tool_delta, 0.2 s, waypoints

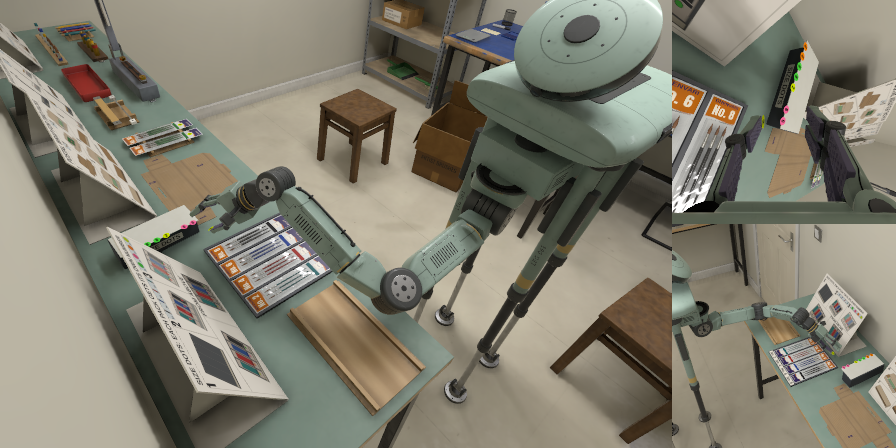R -288 715 734, -76 64 16, -60 -77 22, 56. Base. Camera 851, 4 70 72, 100 -6 0

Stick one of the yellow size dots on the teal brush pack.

R492446450509521475499 B500500500
